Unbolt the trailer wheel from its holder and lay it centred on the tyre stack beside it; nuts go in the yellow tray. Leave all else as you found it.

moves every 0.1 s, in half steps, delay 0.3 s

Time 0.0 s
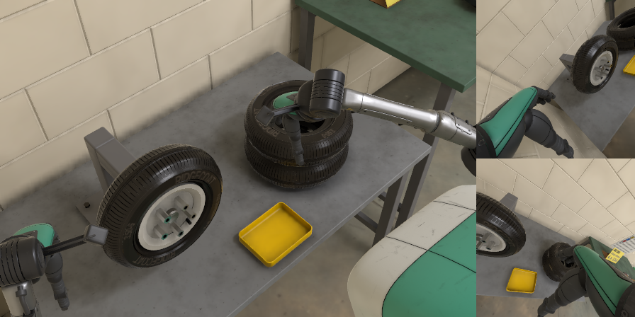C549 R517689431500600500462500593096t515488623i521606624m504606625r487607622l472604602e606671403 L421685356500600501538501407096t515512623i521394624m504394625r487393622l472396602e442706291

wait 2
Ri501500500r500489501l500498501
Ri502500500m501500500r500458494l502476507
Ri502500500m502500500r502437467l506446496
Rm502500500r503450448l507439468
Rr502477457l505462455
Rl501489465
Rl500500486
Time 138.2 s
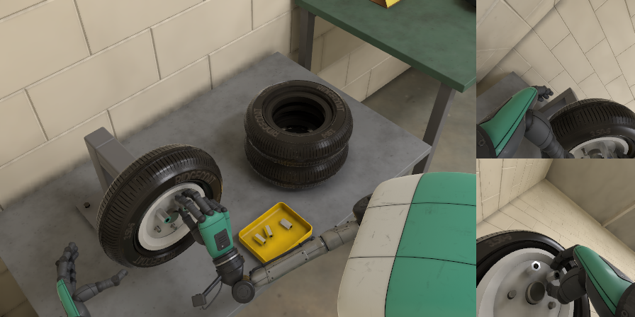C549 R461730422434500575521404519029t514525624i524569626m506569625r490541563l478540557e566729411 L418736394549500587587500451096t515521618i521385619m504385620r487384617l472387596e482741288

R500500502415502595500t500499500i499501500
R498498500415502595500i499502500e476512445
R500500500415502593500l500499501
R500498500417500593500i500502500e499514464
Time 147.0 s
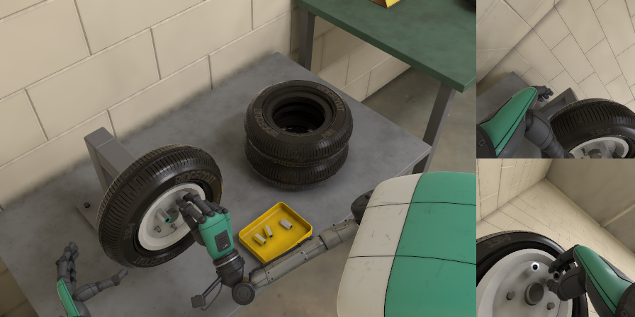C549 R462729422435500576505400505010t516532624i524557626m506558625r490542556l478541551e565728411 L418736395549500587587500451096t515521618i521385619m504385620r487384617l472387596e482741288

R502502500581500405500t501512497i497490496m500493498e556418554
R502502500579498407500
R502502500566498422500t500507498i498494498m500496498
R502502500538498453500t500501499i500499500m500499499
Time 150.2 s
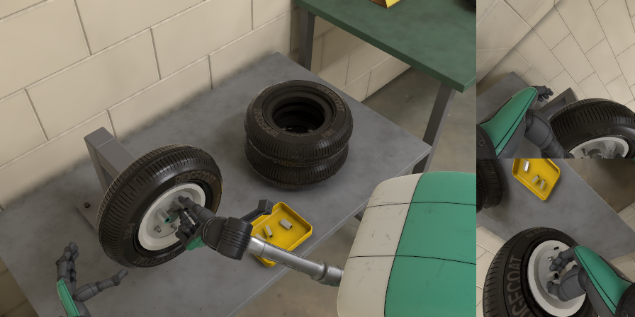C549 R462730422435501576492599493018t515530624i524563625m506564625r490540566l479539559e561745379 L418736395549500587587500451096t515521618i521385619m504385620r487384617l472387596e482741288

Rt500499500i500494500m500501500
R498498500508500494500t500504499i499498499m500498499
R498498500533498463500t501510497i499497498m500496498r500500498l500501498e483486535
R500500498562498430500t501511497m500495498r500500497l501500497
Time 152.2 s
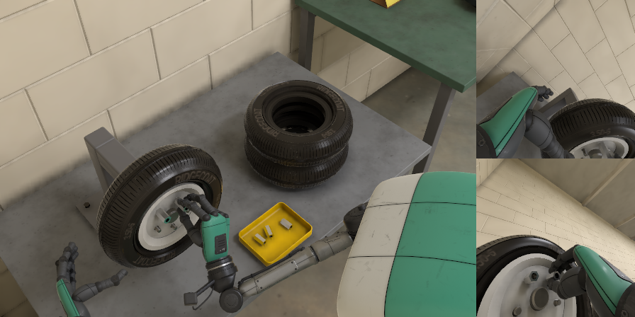C549 R462729421434501575528407525009t515533624i524557625m506559625r490542556l478541551e561731405 L418736395549500587587500451096t515521618i521385619m504385620r487384617l472387596e482741288

R502500502585498405500
R502500502585498403500e560416562
R502498502583498405500
R502498500577498411500t499510496i499496498m500495498e533420539
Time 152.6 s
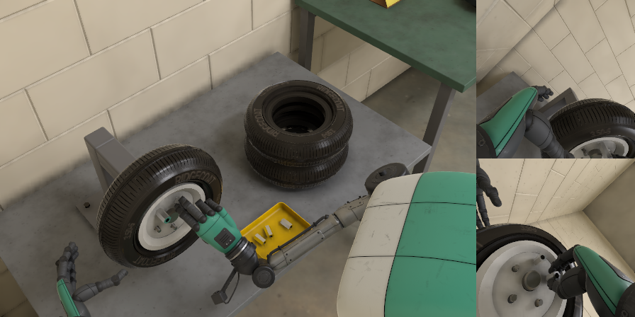C549 R462730421435500576464412470009t515534624i524557625m506559625r490543556l478542551e573720421 L418736395549500587587500451096t515521618i521385619m504385620r487384617l472387596e482741288

R502498500552498440500t500504499i500498499m500498499
R500498500525498471500t500499500i500501500m500501500
R500498500508498490500t500499500i500501500
R500498500500500500500t500499500i500502500m500502500
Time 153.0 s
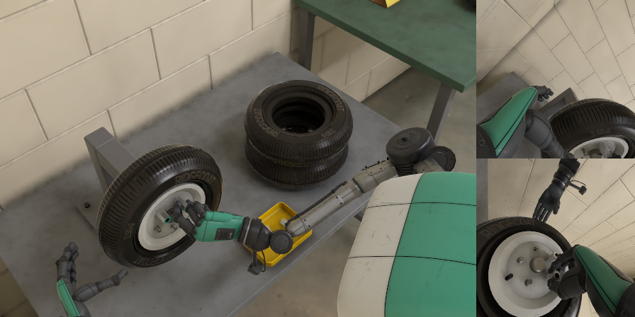C549 R462730421435500576426476437010t515533624i524557625m506559625r490543556l478542551e583704431 L418736395549500587587500451096t515521618i521385619m504385620r487384617l472387596e482741288

R500498500475500529500t500498500i500502500m500503500
R500500500444500564500t499495500i500506500m500505500r500499501l500500501e487560476
R500502500423500587500t499492500i499511500m500507500r500498504l500499504
R500500498417500595500t499495500i500509500r500499503l500499503e450582452
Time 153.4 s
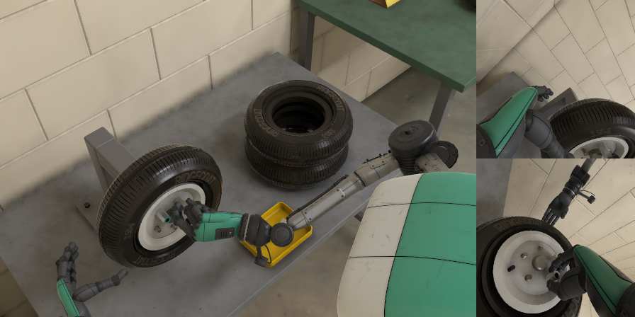C549 R462729421435500576425482436014t516531624i524559625m506561625r490543556l478542551e584701433 L418736395549500587587500451096t515521618i521385619m504385620r487384617l472387596e482741288

R500498498417500597500i500505500r500498506l501498505
R502498496417502599500r500500504l501500503e434576428
R502500498417502599500r500500504l500500503
R502500498417502597500i500499500r500500502l500500502e431560414
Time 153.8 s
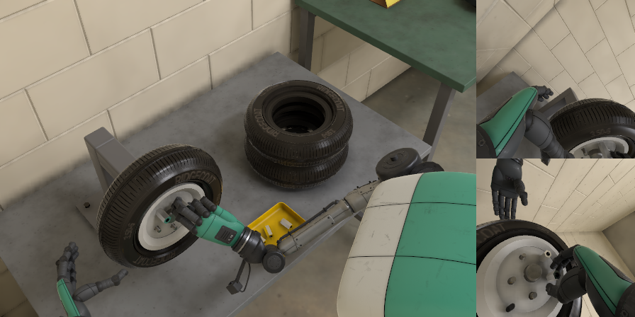C549 R462730421434501575456418463029t515525624i524569625m506568625r490542559l478540554e579714426 L418736395549500587587500451096t515521618i521385619m504385620r487384617l472387596e482741288

R502502498415502597500r500500502
R502500498415502597500l501500501e439538416
R502500498415504595500r500500502l501500501
R502498498415502595500e458522427
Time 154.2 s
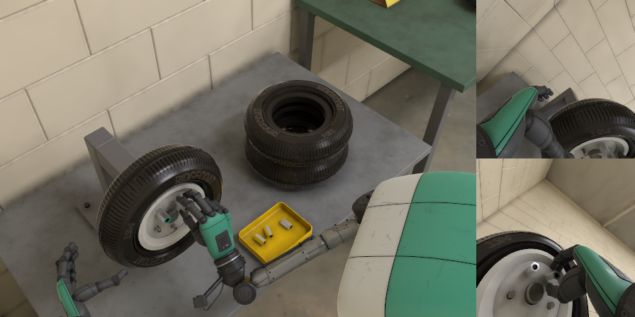C549 R462729421434500575521404519029t515525624i524569625m506569625r490541564l478540558e566728411 L418736395549500587587499451096t515521618i521385619m504385620r487384617l472387596e482741288

R502500498415502595500r500499501
R502500500415502595500l500499501e478516443
R502500500415502595500
R500500500415502595500e499518456
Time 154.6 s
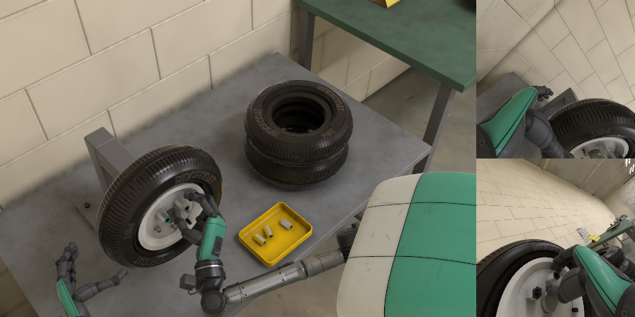C549 R462729421434500575569462561029t515525624i524569625m506569625r490541566l479540559e556735396 L418736395549500587587500451096t515521618i521385619m504385620r487384617l472387596e482741288

R500500500417500593500e509518468
R500498500417500593500t500502500i500498500m500499500e517516481
R502498500417500593500t500506500i500495500m500495500e530518491
R502498500417500595500i500495500e540522491
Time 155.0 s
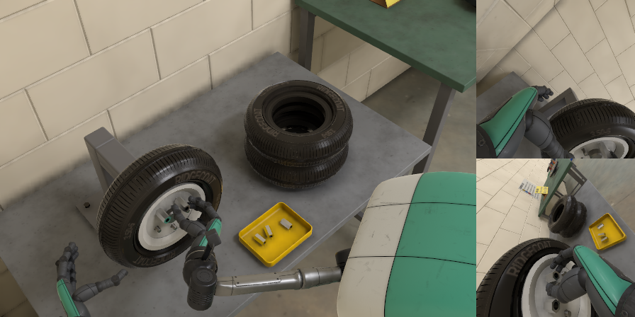C549 R462730421435500576566548557029t515525624i524569625m506569625r490540566l478539560e553739385 L418736395549500587587500451096t515521618i521385619m504385620r487384617l472387596e482741288

R502500500417500595500t500505500i500495500m500495500
R500500500419500591500t500504500i500495500m500495500
R502498500444500564500t500505500i500495500m500495500
R502498500477500529500t501500500i500494500m500495500
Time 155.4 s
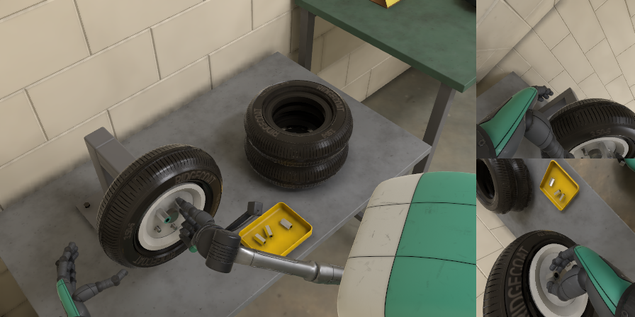C549 R462730421435500576513598511019t515530624i524564625m506564625r490540566l478539560e559742382 L418736395549500587587500451096t515521618i521385619m504385620r487384617l472387596e482741288

Rt501499500i500499500m500495500
Rt501505499i499497499m500498499
R500498500504498498500t501513497i499496498m500498498r500500498l501501498
R500498500527498471500t502517495i498493497m500496497r500500497e487490536
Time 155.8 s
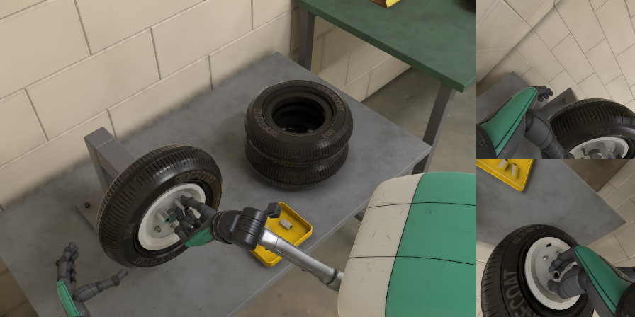C549 R462730421435500576476595479013t514531625i524559626m506559626r490540566l478539560e565747373 L418736394549500587587500451096t515521618i521385619m504385620r487384617l472387596e482741288

R500500500558500434500i498492497m500494497r500500497l501500497
R500502500577500411500t501515495i498491497r500500497l501500497e452466560
R500502500581502405500r500500497
R502500500583502405500r500500497l500500498e457462545
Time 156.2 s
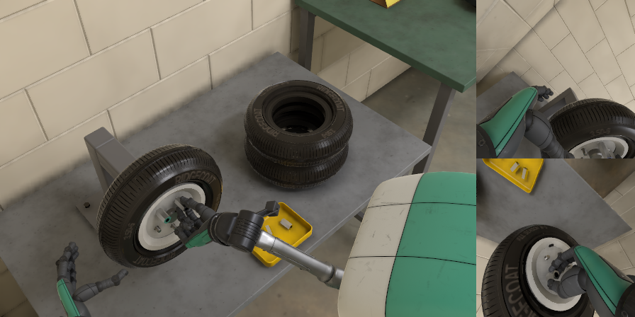C549 R462729421434500575489599491010t515534624i524560626m506559625r490540564l479540558e565746376 L419736395549500587587500451096t515521618i521385619m504385620r487384617l472387596e482741288

R502500500583500405500r500500497l500500498
R502500500583500405500e473466541
R502500500581500407500r500501497l500501498
R502500502581500407500
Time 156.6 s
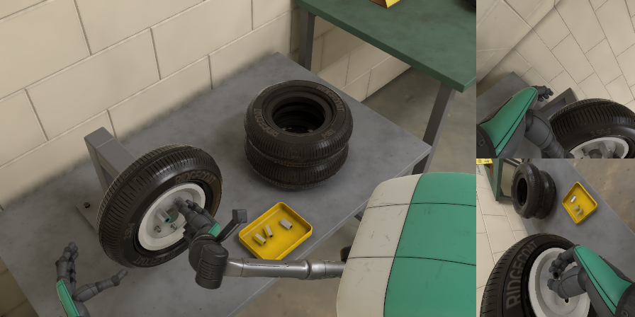C549 R462729421434500575551574544010t515534624i524559625m506558625r490540561l479539555e556739386 L418736394549500587587500451096t515521618i521385619m504385620r487384617l472387596e482741288

R502500502581500407500e507488526
R502498500583500407500r500501499l500501499
R502498500583500407500
R500500500581500407500e547502542
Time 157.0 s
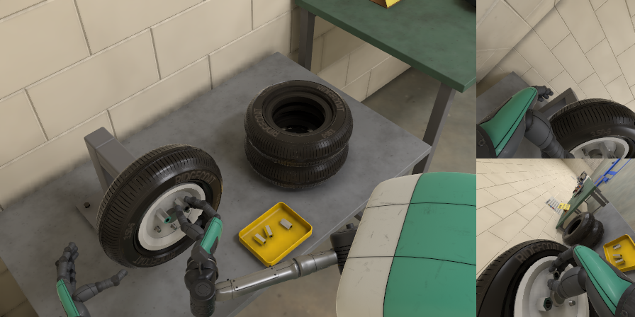C549 R462730421434500575575495566010t515534625i524559625m506558625r490541558l479540553e552734394 L418736395549500587587499451096t515521618i521385619m504385620r487384617l472387596e482741288

R500500500581500407500r500501499l500501499e564504546
R502498500581500407500
R500498500583498407500
R500498500583498405500e569444584
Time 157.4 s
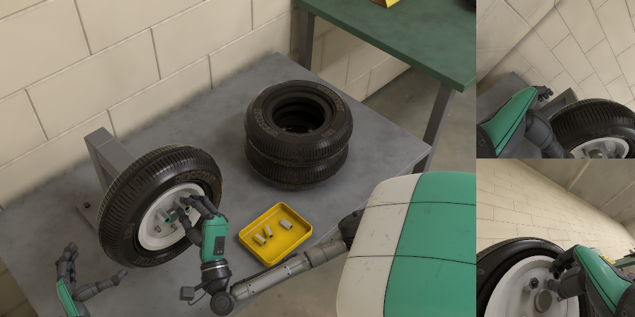C549 R462730421435501576545420539010t515534624i524559625m506558625r490542557l478541552e558732402 L418736395549500587587499451096t515521618i521385619m504385620r487384617l472387596e482741288

R500498500581498405500
R500498500581498405500e566426574
R500500500581498405500
R500500500579498405500e552420554
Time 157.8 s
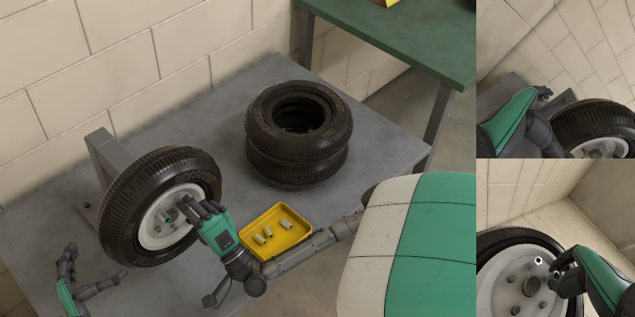C549 R462730421436500577481403484010t515534624i524559626m506558624r490542556l478542551e571727415 L418736395549500587587500451096t515521618i521385619m504385620r487384617l472387596e482741288

R500500498577496407500t500513496i499492498m500496499r499501500
R500500498556496432500t500506498i499496499m500498499
R500500496527496465500t500499500i499500500m500499500r500499500
R498500498506498488500i500501499m500500499r501499500
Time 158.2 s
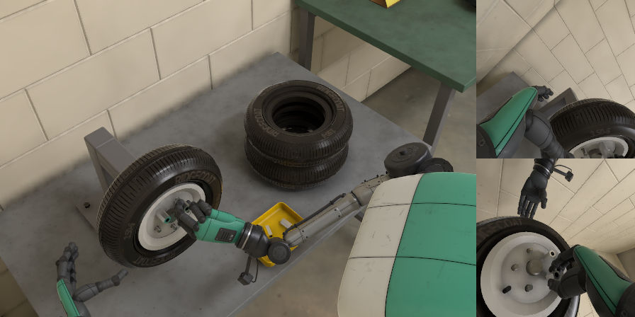C549 R462730421436499577431456442010t515534624i524560626m506558625r490542556l478542551e583712428 L419736394549500587587500451096t515521618i521385619m504385620r487384617l472387596e482741288

R498500498500498496500t501498500i500502500m500501500
R500500498479498521500t501498500i500502500m500503500
R500500498450500556500t500496500i500504500m500504500e489548478
R500500498429500580500t500493500i500507500m500509500r499500503l500498503
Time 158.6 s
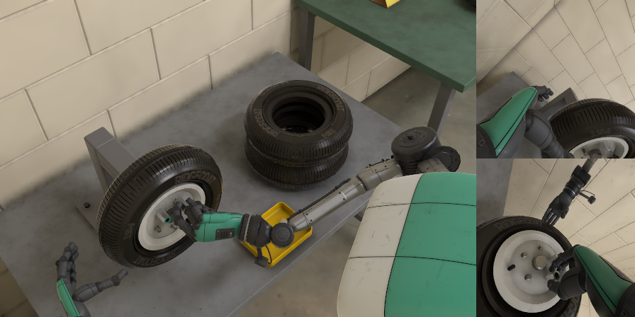C549 R462730421435499576425485436013t514532624i524561626m506559625r490542556l478542551e586704432 L418736395549500587587500451096t515521618i521385619m504385620r487384617l472387596e482741288

R498498496421500593500m500509500r499499504l500499503e456576453
R500498496417500597500m500505501r500499507l501498505
R500496496415500599500l501499503e434576430
R500498496415500599500m500499500r500499504l500500502
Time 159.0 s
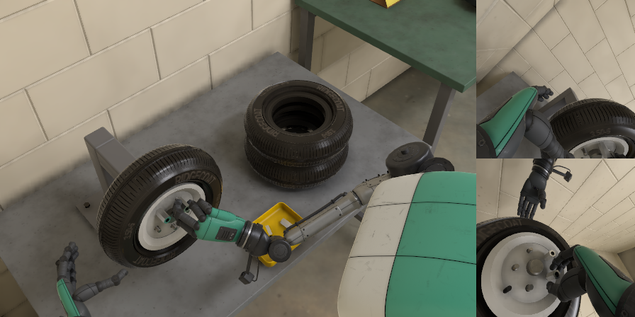C549 R462730422435501576440438449025t515527624i524567626m506566625r490542558l478541552e584712428 L418736395549500587587500451096t515521618i521385619m504385620r487384617l472387596e482741288

R500498496417502599500r500500502l500500502e427560416
R502500496415502597500r500500502
R500498498415502597500e435538414
R500498498415502597500l500500502
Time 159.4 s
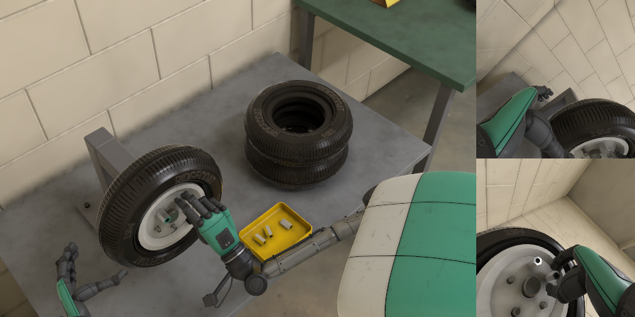C549 R462730421434501575499400500030t515525624i524569626m506569625r490540564l478540556e572727415 L418736395549500587587500451096t515521618i521385619m504385620r487384617l472387596e482741288

R500498498415502597500e451520422
R502500498415502597500
R502498498413502595500l501499501e472514439
R502500500415502595500
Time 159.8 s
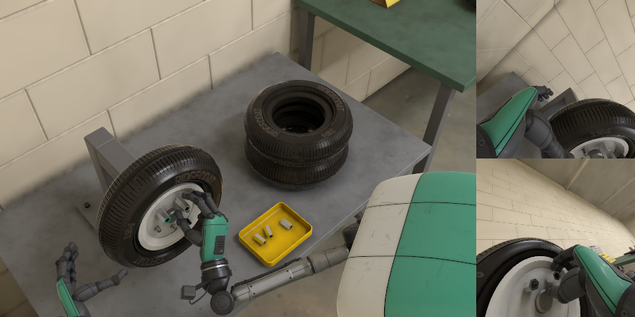C549 R462729421434500575558436551030t515524624i524569626m506569625r490541566l478540559e559735399 L418736395549500587587500451096t515521618i521385619m504385620r487384617l472387596e482741288

R502498500415502595500e493512462
R502500500415500595500e503510478
R500498500417500595500e514512490
R500498500417500593500t500505500i500493500m500495500e524516487
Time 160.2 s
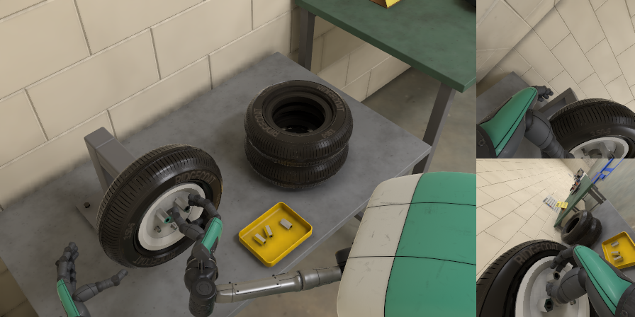C549 R462730421435500576574521564030t515524624i524569626m506569625r490540566l479539560e554738386 L418736395549500587587499451096t515521618i521385619m504385620r487384617l472387596e482741288

R502498500417500593500e536520493
R502498500417500593500t500505500i500493499m500495500e546524489
R502500500417500593500t500504500i500493499m500495500
R500498500436500574500t500504500i500494500m500495500
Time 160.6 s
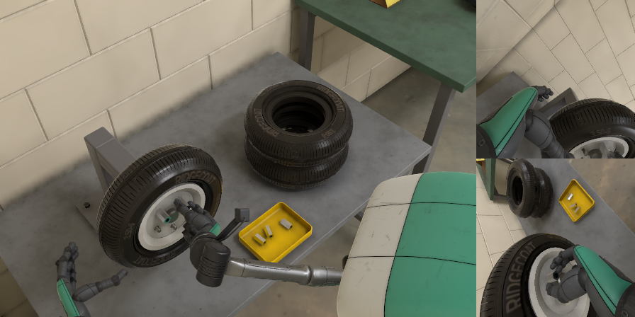C549 R462730421435500576534589529024t515527624i524566626m506566625r490540566l479539560e556741382 L418736395549500587587500451096t515521618i521385619m504385620r487384617l472387596e482741288

R502498500467500539500t500504500m500495500e523516463
Rt500505500i499500500m501500500
Rt500503500m500500499
R500498502502500500500t500505498i499495498m500496498l500500499
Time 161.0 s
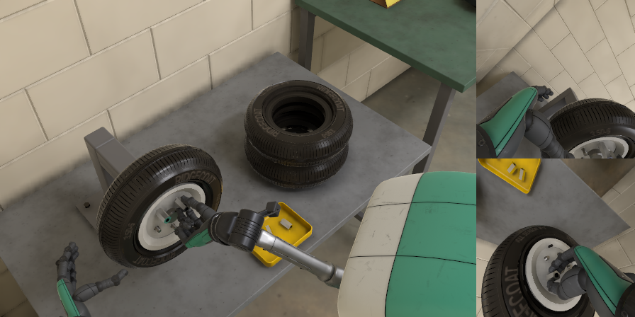C549 R462730421435501576478596481013t515532625i524558626m506561626r490540566l479539560e565746376 L419736395549500587587500451096t515521618i521385619m504385620r487384617l472387596e482741288

R498500500517500481500t501510496i499491497m499492497r500500497l500500498e491492524
R498502498548498444500t501509497i499492498l501500497
R500500498573498418500t501510497m500494498e456468557
R500500498583500407500t499512496i499494498r500500497l501500497
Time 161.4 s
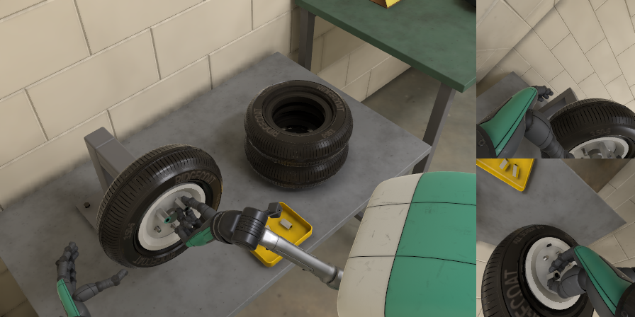C549 R462729421435500576477595480011t515534624i524558626m506561625r490540566l479539559e566747374 L418736395549500587587500451096t515521618i521385619m504385620r487384617l472387596e482741288

R500500498585500405500t499513496i499493498m500495498e454462548
R500500498583502403500t499514496m500494498r499500497l500500497
R500500500583502403500r499500497e467464539
R500500498583500405500l500500498
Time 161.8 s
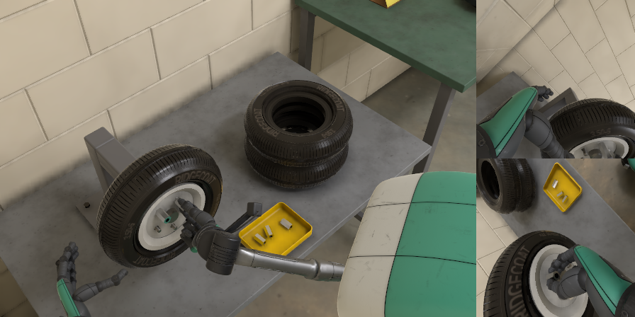C549 R462729421434499575532590529009t517533624i524557625m506559625r491540562l480539556e559742384 L418736395549500587587500451096t515521618i521385619m504385620r487384617l472387596e482741288

R500500500583500405500t498513495i498493497r500501497l500501498
R500500500583500405500e503488526
R500500500583502405500
R500502500583500407500m499494497r500501499l500501499e531500531
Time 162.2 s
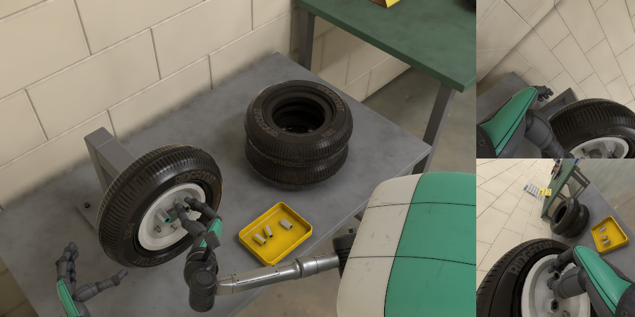C549 R462729421434500575573524564009t517534624i525556626m507560626r490540559l479539553e552735392 L418736395549500587587500451096t515521618i521385619m504385620r487384617l472387596e482741288

R502502500583500407500e549508534
R502502500583500405500
R502502500583500405500r500502499l500501499
R500500502583498405500
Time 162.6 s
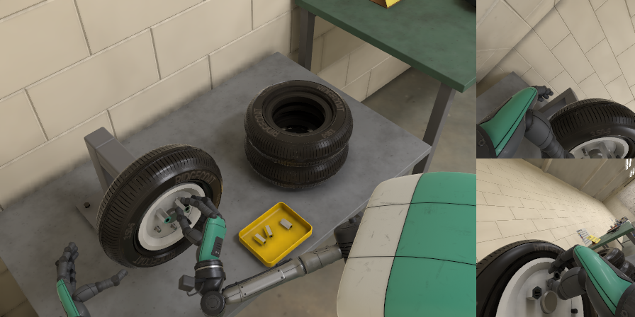C549 R462729421434500576561440553009t515534624i524556625m506559625r490541557l478540552e555733398 L418736394549500587587500451096t515521618i521385619m504385620r487384617l472387596e482741288

R502500502583498405500e569448584
R502500500583498405500
R502500500583498405500e566426576
R502500500583498405500
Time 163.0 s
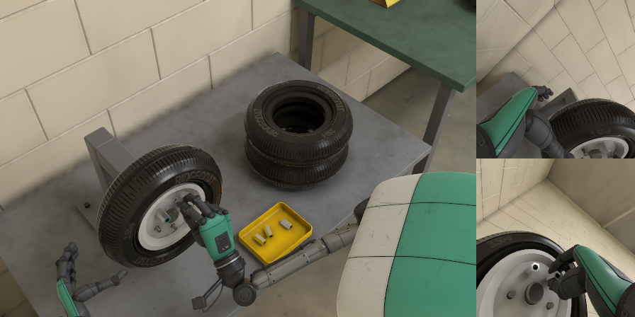C549 R462730421435501576503400504009t515534624i524556625m506560625r490543556l478542551e567730410 L418736395549500587587500451096t515521618i521385619m504385620r487384617l472387596e482741288

R504498498581498407500e556422556
R504498498577498409500
R508498492566496424500
R517498479537496457500
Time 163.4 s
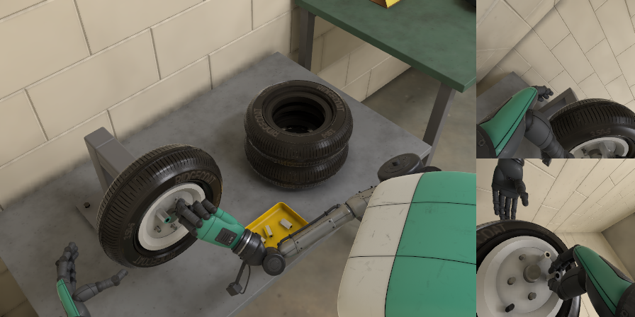C549 R462730421436500576443433452009t515534624i524556625m506560625r490543556l478542550e580717425 L418736395549500587587500451096t515521618i521385619m504385620r487384617l472387596e482741288

R527498469
R539502461496500500500e518498501
R551512468482502507500
R566536496457508519500
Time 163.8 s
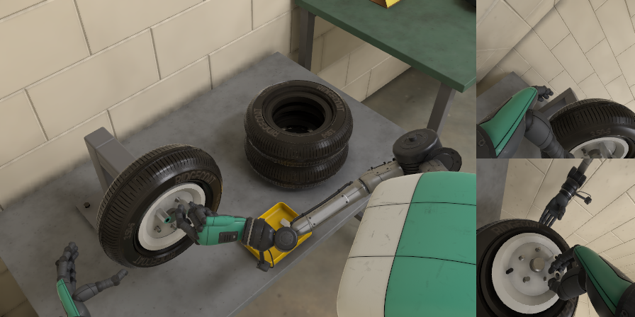C549 R464730418435500576425483436009t514534624i524556625m506560625r490543556l478542550e587705431 L418736395549500587587500451096t515521618i521385619m504385620r487384617l472387596e482741288

R579560527431516532500
R582572549417522541500
R580574559415530543500e541528483
R578576564415536545500t502513496i499495498m500492496e529526481
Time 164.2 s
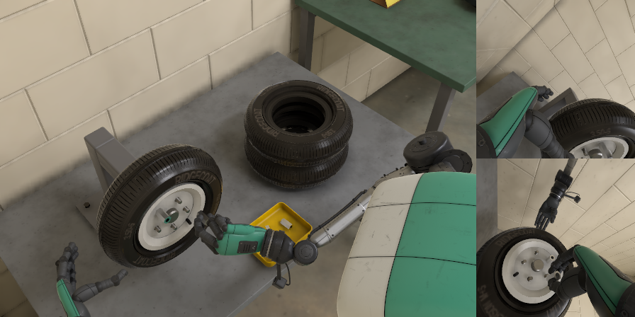C549 R476735415437510577426464444009t514534624i524556625m506560625r490543556l478542550e593707431 L418736394549500587587500451096t515521618i521385619m504385620r487384617l472387596e482741288

R578578564417544545500e521528479
R580578563419550543500e517530477
R580580563421556541500e515530479
R580578565423564540500e511528480
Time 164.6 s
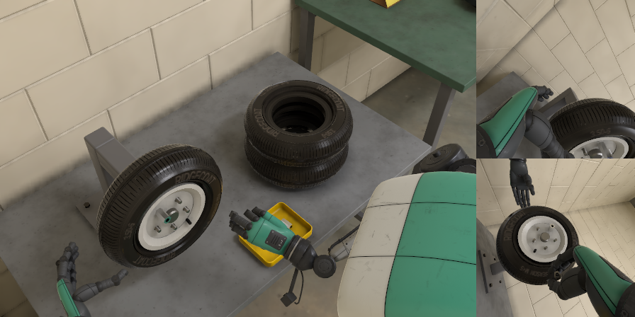C549 R493751426446538575437423494009t515534624i524556625m506560625r490543556l478542550e602713427 L418736395549500587587500451096t515521618i521385619m504385620r487384617l472387596e482741288

R576574564429566536500
R568568556437564530500
R558560546449556524500
R543544535462544515500
